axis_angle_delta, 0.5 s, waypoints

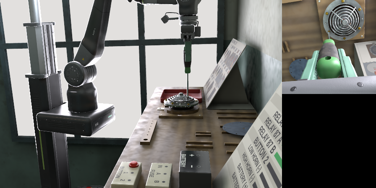R 606 -95 232, 0 0 -100, -18 98 0, 31. Base. Camera 893 -1253 378, -38 90 -23, 92 38 -4

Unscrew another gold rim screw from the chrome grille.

position: 0.1 0.2 -1.4; rotation: 0.01 0.01 1.00 28.8; gripper: 2.1
base: 0.0 0.0 0.0
